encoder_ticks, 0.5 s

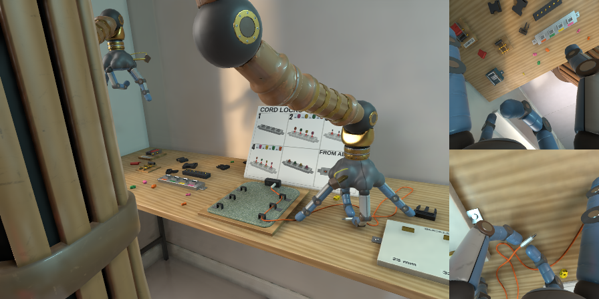R joints 24 1 12 67 0 -68 -53, 424 -485 1, 0 0 -100, 96 29 0, 18, tips 0 -18 163, 144 0 160, 0 19 163, -145 0 159. L joints 8 9 4 106 -1 -115 78, 578 341 344, 0 0 -100, 0 -100 0, 195, tips 0 110 179, 144 0 159, 0 -110 179, 26 0 114. Torso joints 726. Base. Camera -325 -431 419, 89 36 -27, 36 -93 -8
2316,2061,2189,2811,2045,1275,1445,18,0,-18,163,144,0,160,0,19,163,-145,0,159,2140,2154,2091,3254,2041,736,2935,195,0,110,179,144,0,159,0,-110,179,26,0,114,726,0,0,2048

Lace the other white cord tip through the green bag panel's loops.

2316,2061,2189,2811,2045,1274,1446,0,0,-8,163,146,0,158,0,9,163,-146,-1,158,2140,2154,2091,3254,2041,736,2935,195,0,110,179,146,0,158,0,-110,179,26,0,114,726,0,0,2048
